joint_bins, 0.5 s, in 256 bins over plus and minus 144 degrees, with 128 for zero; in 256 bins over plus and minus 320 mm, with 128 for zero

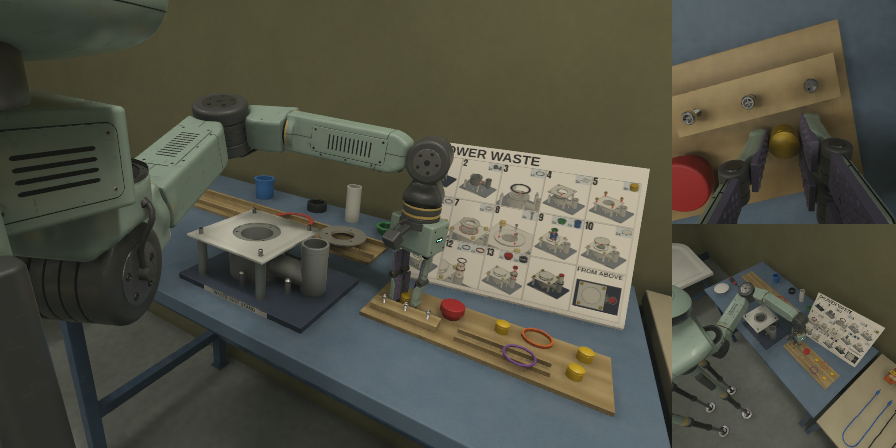R joints -28 106 89 108 74 87 116, 647 -213 881, 0 1 -100, 26 97 0, 24. Torso joints 619. Base. Camera 40 -398 1252, 81 46 -37, 52 -85 7

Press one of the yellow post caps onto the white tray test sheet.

128 128 128 128 128 128 128 0 128 128 128 128
